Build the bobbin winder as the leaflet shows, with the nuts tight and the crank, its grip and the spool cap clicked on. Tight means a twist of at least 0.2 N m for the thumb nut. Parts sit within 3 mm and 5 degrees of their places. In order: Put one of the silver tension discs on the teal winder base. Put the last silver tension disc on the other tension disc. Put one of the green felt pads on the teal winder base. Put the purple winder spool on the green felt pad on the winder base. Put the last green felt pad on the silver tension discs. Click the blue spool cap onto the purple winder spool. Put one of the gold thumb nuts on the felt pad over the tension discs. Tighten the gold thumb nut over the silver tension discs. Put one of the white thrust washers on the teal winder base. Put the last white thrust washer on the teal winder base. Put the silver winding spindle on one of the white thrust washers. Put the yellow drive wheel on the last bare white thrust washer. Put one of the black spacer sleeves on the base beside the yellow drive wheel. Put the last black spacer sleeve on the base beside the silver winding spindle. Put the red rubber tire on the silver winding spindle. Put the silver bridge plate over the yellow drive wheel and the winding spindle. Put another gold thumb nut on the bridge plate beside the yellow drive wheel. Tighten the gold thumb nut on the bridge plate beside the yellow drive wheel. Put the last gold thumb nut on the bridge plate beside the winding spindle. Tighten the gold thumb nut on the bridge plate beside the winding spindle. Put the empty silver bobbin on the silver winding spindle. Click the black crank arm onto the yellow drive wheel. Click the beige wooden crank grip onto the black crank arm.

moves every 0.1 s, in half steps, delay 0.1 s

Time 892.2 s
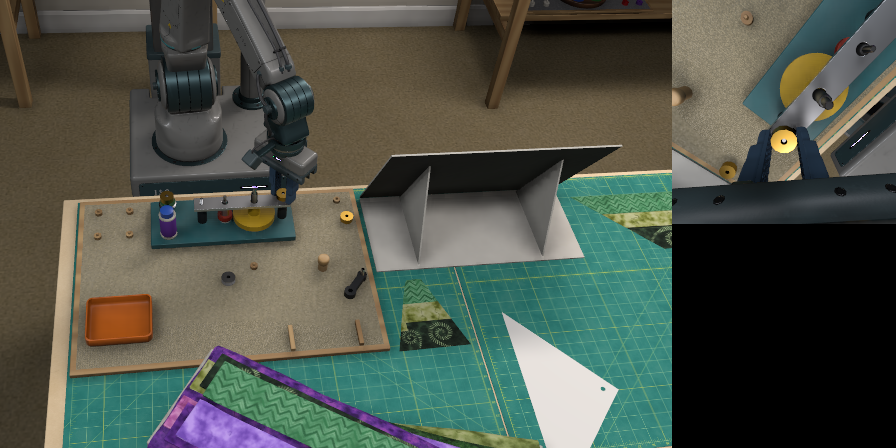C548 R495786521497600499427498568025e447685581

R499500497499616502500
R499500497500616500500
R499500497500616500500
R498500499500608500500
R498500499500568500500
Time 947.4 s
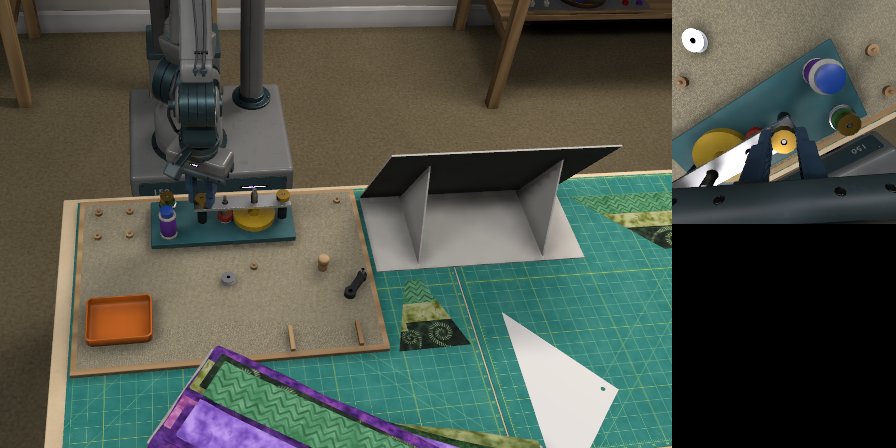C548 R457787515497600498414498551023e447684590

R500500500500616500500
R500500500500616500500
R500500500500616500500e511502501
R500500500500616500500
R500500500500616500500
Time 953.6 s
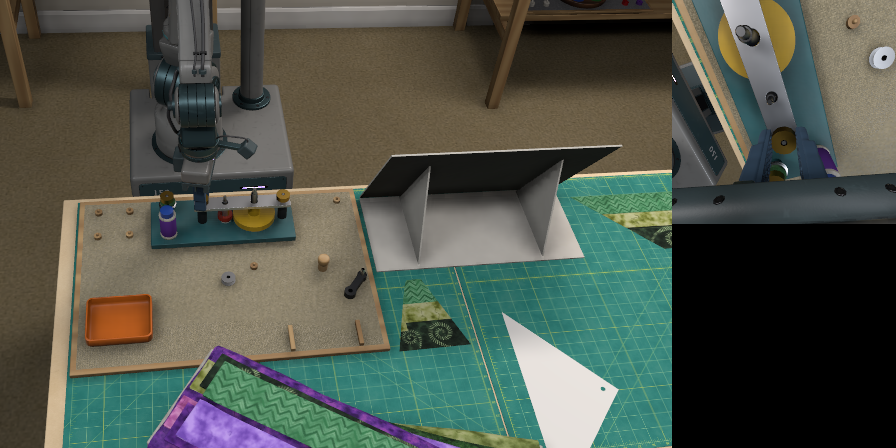C548 R455787515503600498484498401023e445684590

R500498500500614500500
R500498500500612500500
R500498500500612500500
R502498501500614500500
R502500501500614500500
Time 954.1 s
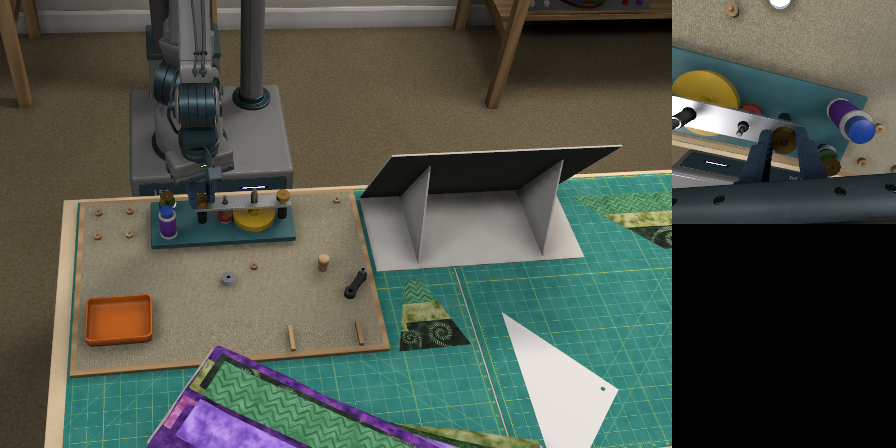C548 R456787516499600496404498474023e446684590

R502500501500612500500
R502500501500612500500e510500499
R502500501500614500500
R502500501500614500500
R502500501501612498500
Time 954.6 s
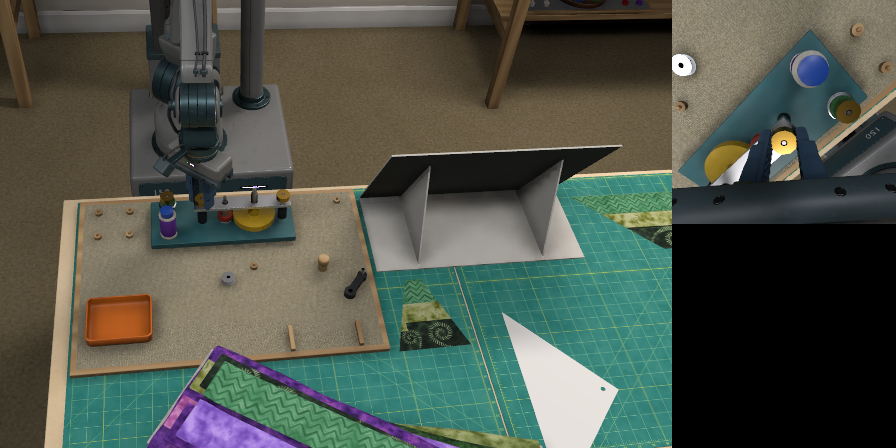C548 R457787515496600499428498569023e447684590

R502500501501612498500
R500500500500612500500
R500500500500614500500
R500500500500614500500e512502502
R500500500500614500500
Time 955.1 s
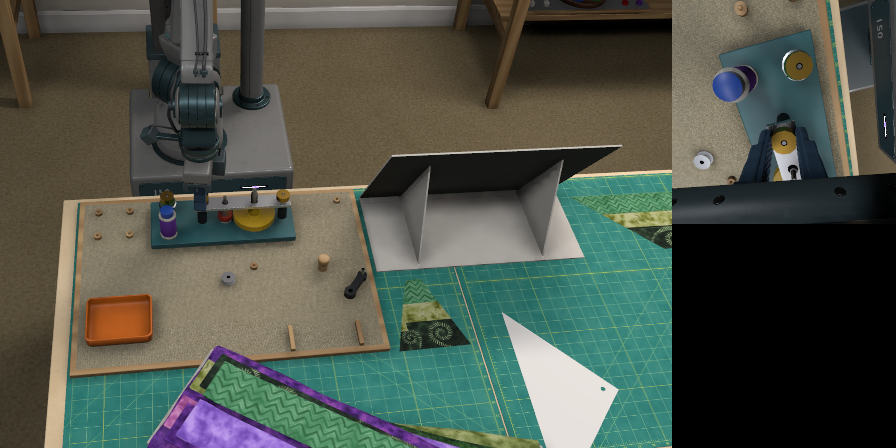C548 R457787514497600502512498599023e448684590

R500500500500614500500
R500500500500592500500
R500500500500552500500
hold
hold
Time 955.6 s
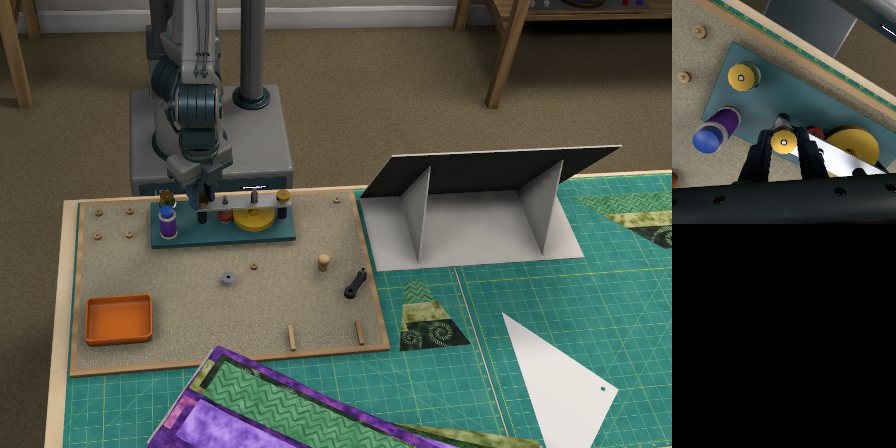C548 R456787513499600504575498566025e450684590

R500498500500502500509
hold
hold
hold
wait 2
R500474500
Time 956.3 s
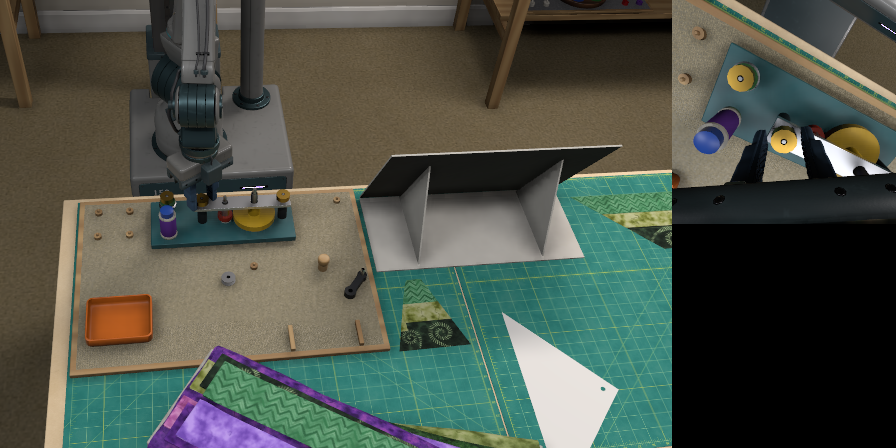C548 R456787513499600504576498565034e450684590

R504454493500498500505
R520462465498490499500
R533492434500482500500
R537522413500476500500
R540542408500474500500e400522356
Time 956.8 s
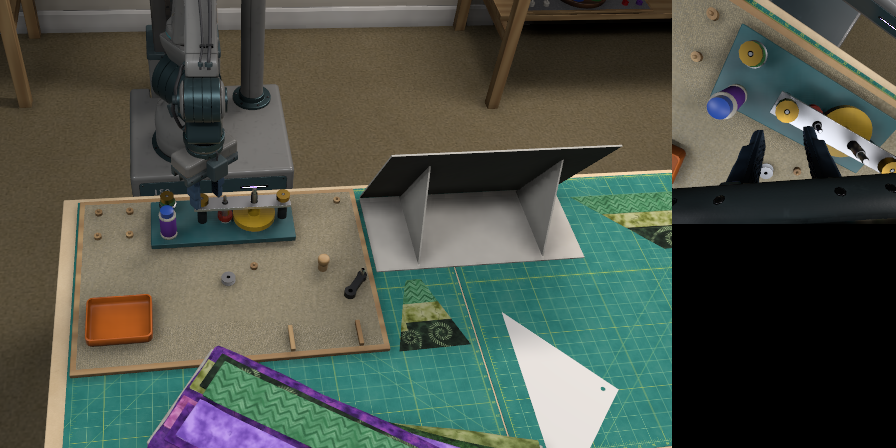C548 R461781504499600504570498572039e440685579

R543550407500474500500
R542552409500476500504
R534546427498482499500
R522536453498488499497
R511520476498492499500
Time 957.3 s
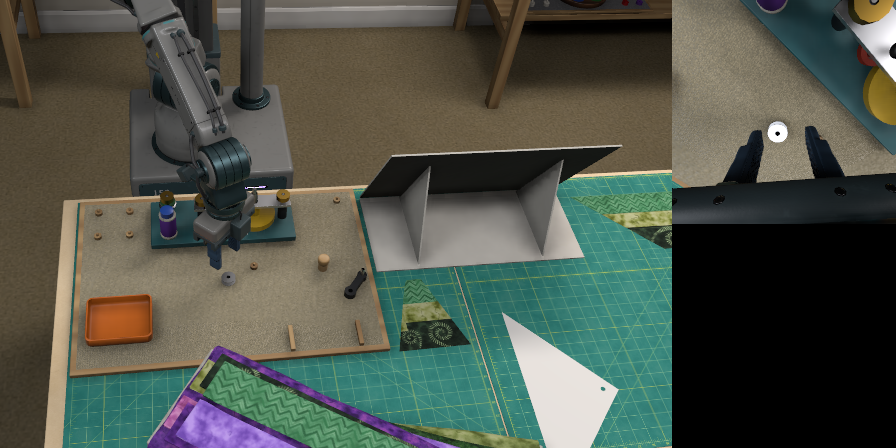C548 R471794482498600504554498584043e428695548

hold
hold
hold
R500500500
hold
hold
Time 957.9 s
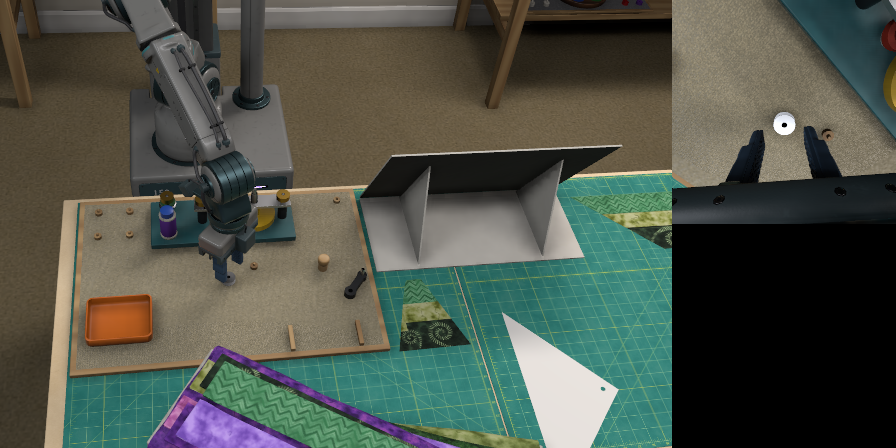C548 R472795481499600503552498586040e428695547

hold
R500516500
R499530502
R497538501
R497536501500500500497
R497526501500500500496
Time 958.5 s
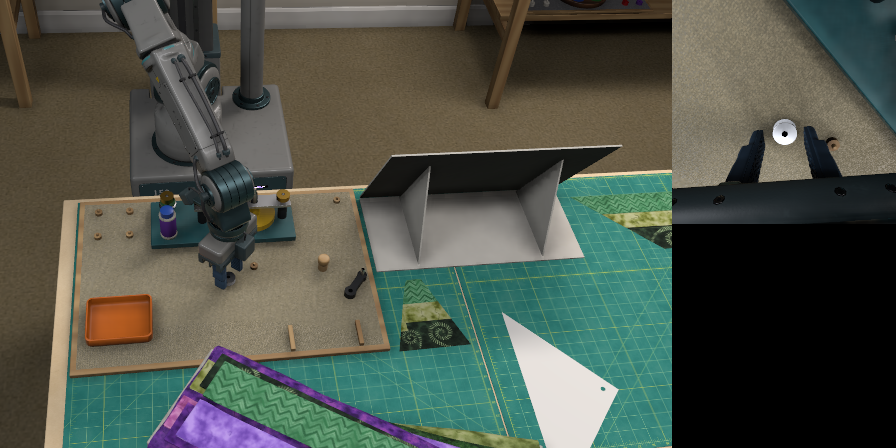C548 R471802481499600503552498586036e428697543

R498512499500500500497e493506492
R497504501
R497504501500500500497
hold
R499504502500500500497
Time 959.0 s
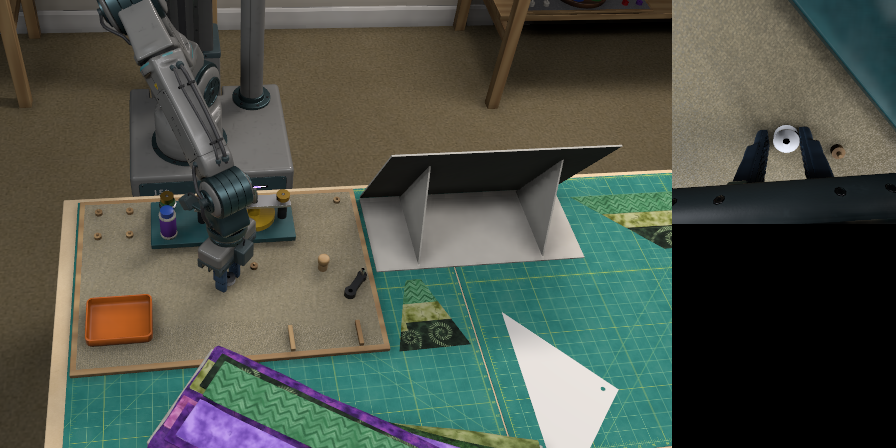C548 R471804481499600503552498586031e427698542

hold
R499504502500500500497
hold
R499504502502500501497
hold
